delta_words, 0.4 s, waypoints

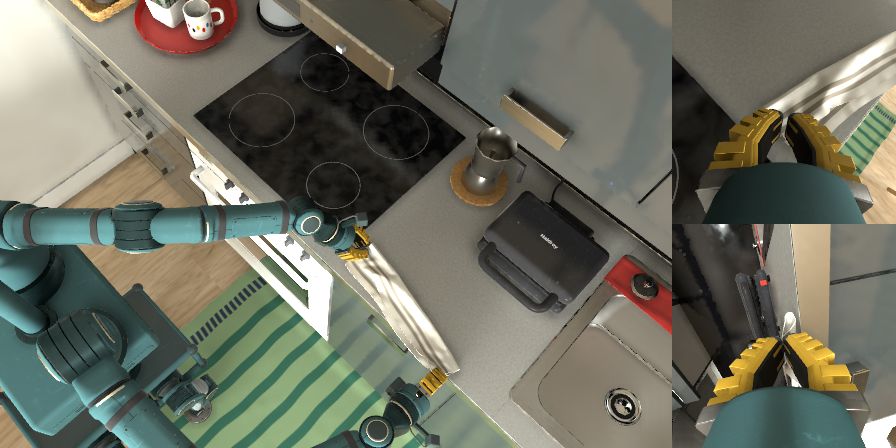R 264 1298 280, 73 20 66, -14 98 -14, 0. L 104 1281 581, 68 73 -5, -12 5 -99, 6. Camera 2226, 3 89 45, 100 -3 0

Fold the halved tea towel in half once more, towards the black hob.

R up 2 away 1 tipaway 0 close 1 L right 16 down 17 near 2 tipnear 2 ccw 2 tipleft 1 open 1
